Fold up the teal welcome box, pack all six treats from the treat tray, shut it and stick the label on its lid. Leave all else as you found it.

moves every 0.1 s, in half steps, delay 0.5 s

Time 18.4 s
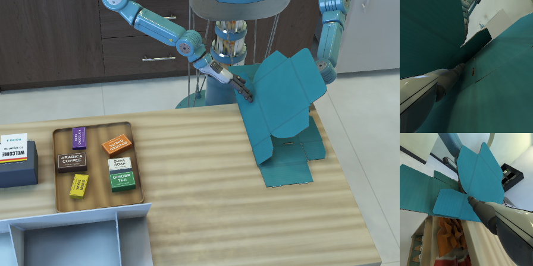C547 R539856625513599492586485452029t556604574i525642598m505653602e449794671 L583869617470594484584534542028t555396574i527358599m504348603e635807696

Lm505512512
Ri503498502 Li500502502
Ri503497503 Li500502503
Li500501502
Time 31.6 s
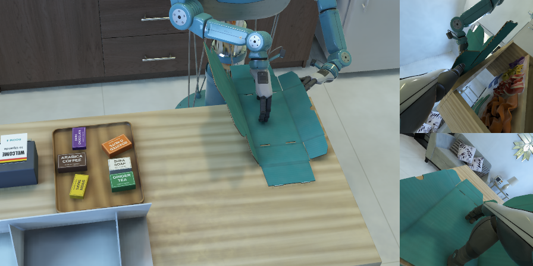C547 R570855610500600499509499400089t514494624i521598625m503597624e506810674 L614872638453571448548570553025t555396574i526361602m504351607e636813727

L479472487513506481500m500493492
R497524503 L473474494515502478500i500498497m500494492
L472476495516500478500i500500499m501495493
L474478496516500478500m502496495
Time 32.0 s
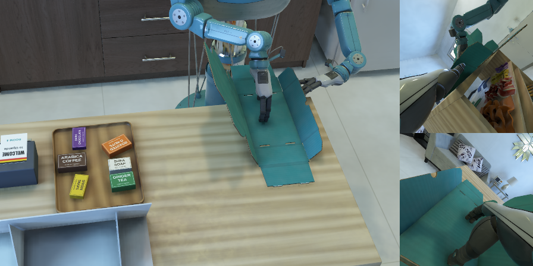C547 R570855610500600498508498400088t515496624i521598625m503599625e506810674 L615866630452579463563561548027t555396574i526359600m504350605e645809717

L476480495517502475500i500499499m502496496
L475482498517502475500i500498497m503498497
L474486496517500475500m501501502e520478467
L476494495516500478500i502497496m500502503
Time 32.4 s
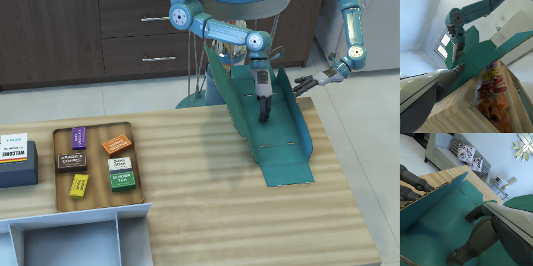C547 R570855610500600498508498400088t515496624i521598625m504599625e505810674 L610860629464590475573544552030t555396574i527358599m503345599e652805717

L480502494513500481500i502496495
Li502496494m500502502
Rt501501501 Li502496494
Li503496493m499502502
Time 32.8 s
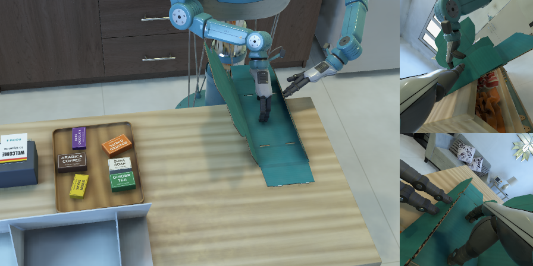C547 R570855610500600498508498400088t515496624i521598625m504599625e506810674 L606856629481597486579524556030t555396574i525360601m505343597e658800713

Li503496493m499504504
Rt501500500 Li503496493m499505505
Ri500499500m501502500 L499506498i502496493
Rt500505501i500496501m500498500 Li502496492
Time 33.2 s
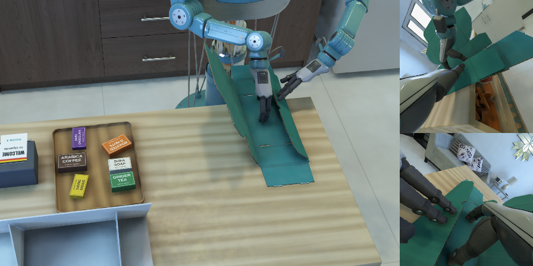C547 R570855610500600498508498400088t515496625i521598625m504599625e506810674 L604856629488599491580515557030t555396574i525359601m505343598e658799709

Rt500511501i500492501m500496500 Li501495491m500505506
Rt500512502m500495501 Li500497494m501505506
Rt501510502i500496501 Li499501503
Rt501508501i500498500m501497501 Li499502504m501504505
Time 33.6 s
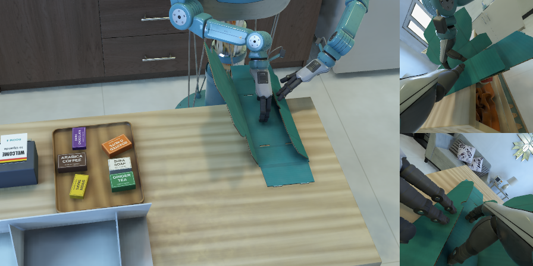C547 R570855610500600498508498400088t515496625i521598625m504599625e506810674 L604855628488599490580516557030t555396574i527357598m504345599e657799709

Rt501506501i500499500 Li499504506m501505506
Rt501508501i500498500m501496501 L502508499505502496500i499502502
Rt501507501i500499500m501497501 Lm501505506
Rt501505501i500501500 Li500498497
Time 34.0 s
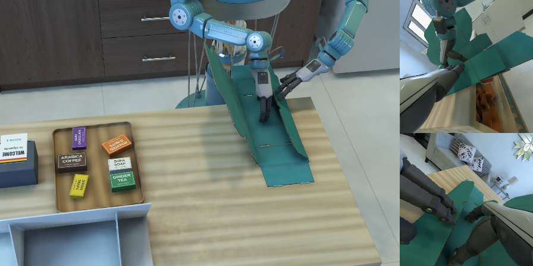C547 R570855610501600499509499400085t514496625i521594626m503599625e506810674 L603855628487599490580516557032t555396574i528352590m504346600e657800709

Rt501504501m501498501
Rt501503501i500502500 Lm502506506
Rt501502500i500502500m501499501 Li500498497
Rm501498501 L500510500m502506506
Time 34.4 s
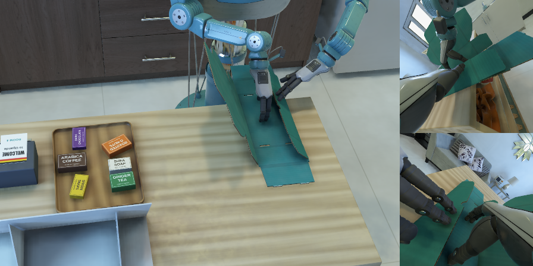C547 R570855610501600499509499400086t515496625i521594626m503599625e506810674 L604855628487599490581516557029t555396574i527358599m504346601e658799709

Rt501506501i500498500m501497501
Ri500498500 Lm502506507
Rt501504501i500499500m501498501
Rt500503501i500501500
Rt500502501i500502500m501499501 L503510501503500497500
Rt500502500 L512512503496500506500m503506506
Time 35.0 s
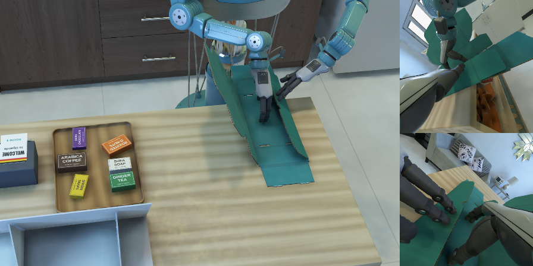C547 R570855610500600499509499400087t515495624i521596626m503599625e506810674 L603855628487599490581516557029t555396574i526358600m504347601e658799709

Rt501504500i500499500m501498501 L524514505490502517500
Rt501508501i500496501m501497501 L536520502483502527500m502503503
Rt501511502i500495501m501496501 L539528500477502532500
Rt501508501i500498500m501497501 L541536499476500535500
Rt501506501i500499500m501498501 L538542501475498533500m501500500
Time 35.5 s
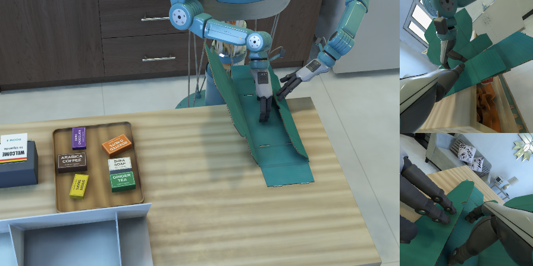C547 R570855609501600499509499400087t515495625i521596626m503598625e506810674 L604855629485598489580519557027t555396574i526359600m504349604e658800710

L528544509478490529500m500499500
Rt500504501i500501500 L522542521482484523500m499496496
Rt500503501 L527522521489486514500m498496496
Ri500502500m501499501 L532500514493492505500m498500499
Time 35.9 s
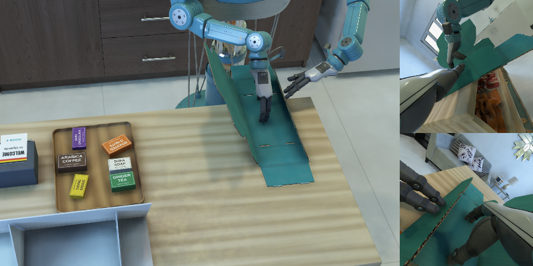C547 R570855610501600499509499400086t515496625i521595626m503599625e506810674 L610859629466591477575541552026t555396574i526359600m506351607e654803716

L525494507
Rt501505501i500499500m501498501 Lm500499498
Rt501509501i500495500m501496501
Rt501512502i500494501 Lm500498498
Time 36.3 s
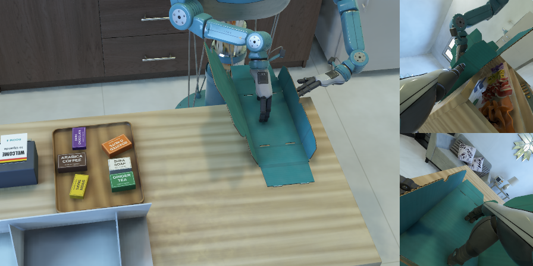C547 R570855610501600499509499400086t515495625i521595626m503599625e506810674 L616866632451577460559564549027t555396574i526359600m505349605e646809719

hold
Rt501508501i500498500m501497501
hold
Rt501511501i500496500m501496501 L501502497
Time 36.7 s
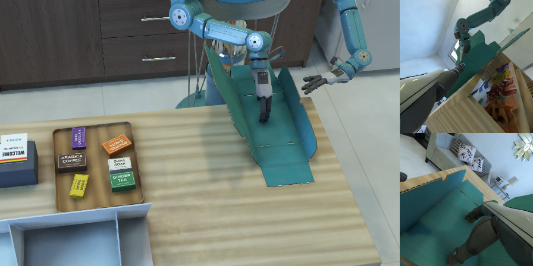C547 R570855609501600499509499400087t515496625i521596626m503599625e506810674 L619865633451576458559565549028t555396574i526359600m504348603e646809721

Rt501509502i500498501
Rt501507501i500500501m501497501
Rt501505501i500501500m501498501
Rt501506501m501497501
Rt501509501i500498500m501496501
L501502497t503502501i500499499
Lt519519511i499507507m500507506
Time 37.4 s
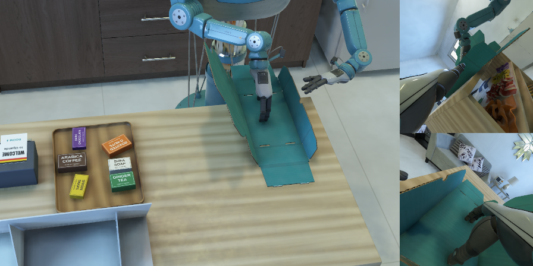C547 R570855610501600499509499400085t515496625i521594627m503599625e505810674 L619865633451577458559564549029t555396574i526359600m504347602e647809721

Lt522547529i497516514m500521516
L499502498t500575543i496526519m500531518
Lt457589539i496526516m500530514
Lt446571522m500523509
Lt454541505i499511505m500516504
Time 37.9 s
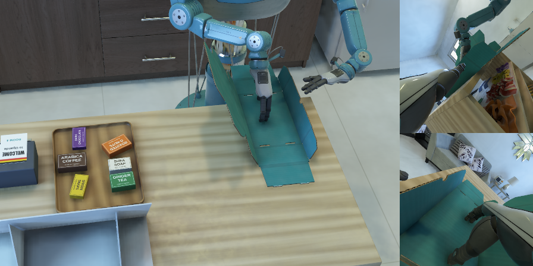C547 R570855610501600499509499400086t515496625i521594626m503599625e505810674 L619865632451577458559564549031t561400577i526360601m504348604e646809721

Lt477519497
Lt490508497
Rt501508501i500499500
Rt501506501i500500499m501497501
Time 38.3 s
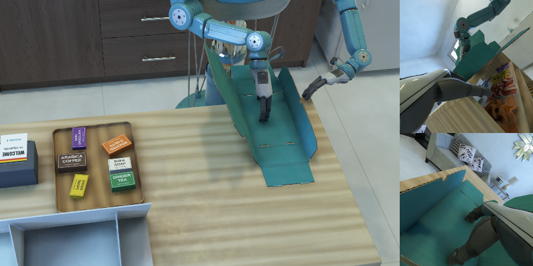C547 R570855610501600499509499400086t515496625i521594626m503599625e505810674 L619865632451577458559564549091t539493626i522389622m504384624e646809721

Rt501504501i500501500m501498501 Lt499501500
Ri500502500
Rt500503501
Ri500502500m501499501
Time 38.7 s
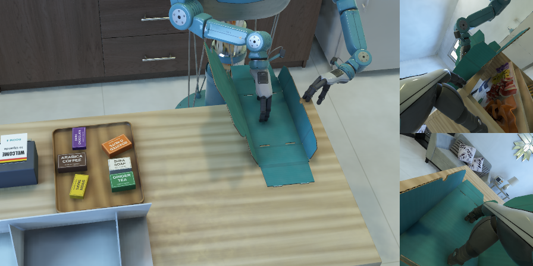C547 R570855610501600499509499400086t515496624i521594626m503599625e505810674 L619865632451577458559564549096t516511623i521394624m504393625e646809721

Rt500502500
Rt501504501i500499500
Rt501507501i500497500m501498501
Rt501506501i500498500
hold
Rt501504501i500501500
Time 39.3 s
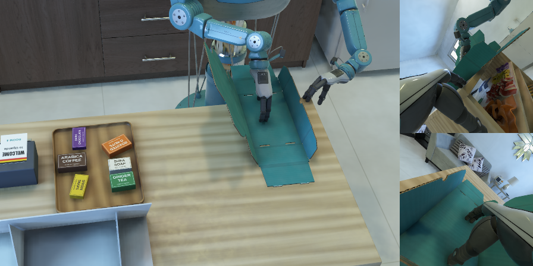C547 R570855610501600499509499400087t515495625i521595626m504599625e506810674 L619865632451577458559564549096t515512623i521394624m504393625e646809721

Rt501503501m501499501
Ri500502500
Rt500502500
Rt500505501i500499500m501498501
Rt501508501i500496500m501497501
hold
Rt501507501i500499500
Rt501505501i500501500m501498501
Rt500504501i500502500
Rt500503501m501499501
Rt500502500i500502500
hold
Rt501504501i500499500m501498501
hold
Rt501503501i500499500m501499501
Ri500501500
Rt500504500
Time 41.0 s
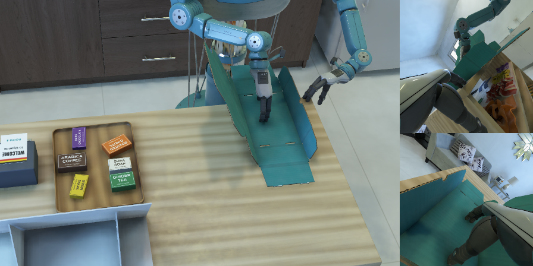C547 R570855609501600499509499400087t515495625i521597626m504599625e506810674 L619865632451577458559564549096t515512623i521394624m504393625e646809721

Ri500499500
Rt500505501m500498501 L503484497502502499500t500490501i500510501m500506500
Rt501504501m500499501 L504448494504510494500t500485501i500515501m500511500
Rt501503501i500501500 L502420495506516489500t500485501i500514501m500512500
Rm501499501 L498410496506516489500t500487500i500513500m500512500
Rt501502500i500502500 L498412495506516489500t500487500i500513500m500512500e558456498
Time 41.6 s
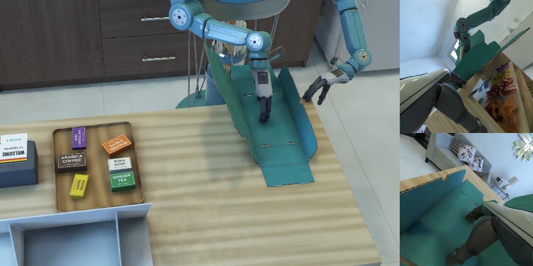C547 R570855609501600499509499400087t515495625i521597626m504599625e506810674 L619865632451577458559564549096t515512623i521394624m504393625e646809721

L498414490506516489500t500487500i500512500m500512500e554454485
L499416487506518489500t500489500i500505500m500512500e548456475
L497416484506518489500t500497500i500505500m500511500e539458465
Rt501502501 L490426467508520488500t500498500i500504500m500505500e525464443
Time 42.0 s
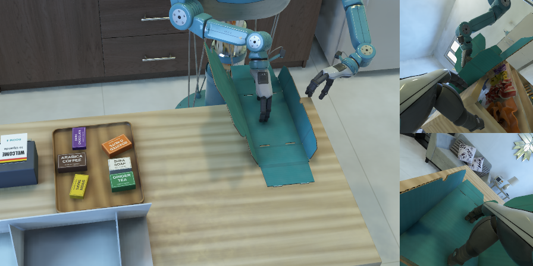C547 R570855610501600499509499400087t514495625i521596626m503599625e506810673 L619851632453581465567558546071t515495624i521412625m505407625e656803723

L479446442507522486500t500502500i500501500m499500500
Rm501500501 L470470421507524486500t500491499i500506499m500502499
L468490412509524485500t500499500i500501500m500502500
Rt500503501i500499500m501499501 L468502412508522483500t500494500i500504500
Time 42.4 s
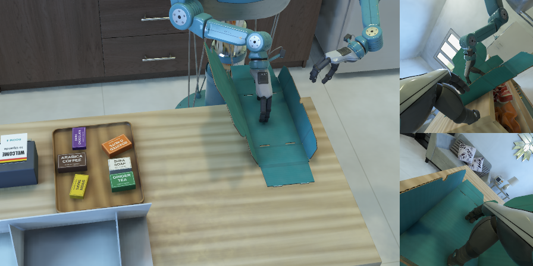C547 R570855609501600499509499400088t515495624i521597626m504599624e506810674 L619833630457587474577550539045t515482624i521423625m505422625e666793718

Rt500505501i500498500 L465508415506520484500t500502500i500498500
Rt501506501i500498500m501498501 L464518424505516487500m500501500
Rt501508501i500497501 L466538436504512489500i500498500
Rt501507501i500498500 L469560455503508492500
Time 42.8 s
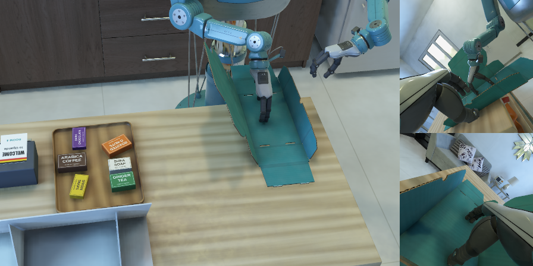C547 R570855609500600499509499400088t515495625i521597626m504598625e506810673 L613826616463592486588539528037t515479624i521428625m504425625e662790696

Rt500506501i500499500 L474574474500504496500
Rt500505501 L477576488
Rt500504501i500501500m500499501 L482566495
Rt500503500 L488546497
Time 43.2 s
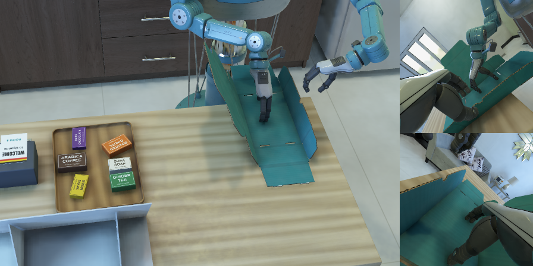C547 R570855609500600499509499400087t515495625i521596626m504599624e506810673 L606830601470595494594530518039t515480624i521426625m504426625e647784674

Rt501502500i500502500 L495524498
hold
hold
hold
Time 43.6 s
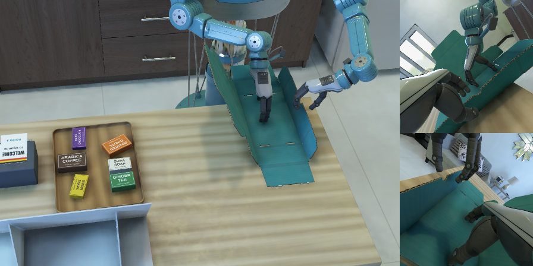C547 R570855610501600499509499400086t515495625i521595626m504599625e506810674 L601843598472596495595529516039t515480624i521426625m504426625e635783666

Rt501502501 Lt500498500i500501500m500502500
R495520502503502501500 Lt500495500i500504500m500505500
R495508504m501500501e496500495 Li500504500
R498490505m501499501 Lt500496500i500504500m500505500
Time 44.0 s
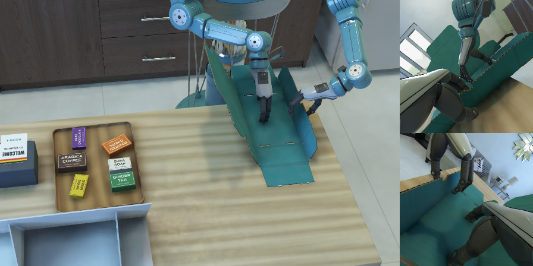C547 R570855610501600499509499400088t514495624i521597626m503599625e506810674 L600847598472596495595528516039t515480624i521426625m504426625e632783665

R499472503t501505500i500498500 Lt500497500i500504500m500505500
R499460498t500498499i500501499m500499500 Lt500497500i500504500m500505500
R499472498m500501500 Lt500497500i500504500m500505500
Lt500497500i500504500m500505500
Ri500501500 Lt500497500i500504500m500505500
